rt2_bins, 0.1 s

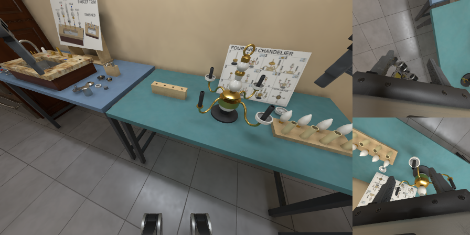R 362 -351 359, 20 -8 -98, -32 94 -15, 76. L 365 354 357, 21 8 -98, 64 -77 7, 76. Base. Head 0 46. Camera 120 0 477, 70 0 -72, 0 -100 0

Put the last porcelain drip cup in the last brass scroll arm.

0 128 128 128 128 128 128 80 128 128 128 128 128 128 79 149 127 120 128 128
